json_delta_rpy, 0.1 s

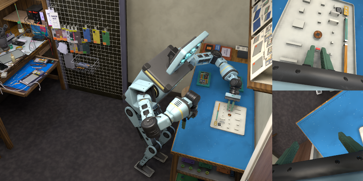R 389 -212 1057, 0 0 -100, 0 100 0, 110. L 512 267 873, 20 -64 -74, -95 -30 0, 17. Base. Camera 850 -1358 2329, -47 60 -65, 79 61 0

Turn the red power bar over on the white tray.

{"left": {"position": {"x": -0.2, "y": -1.4, "z": 0.0}, "grip": 0.13}}
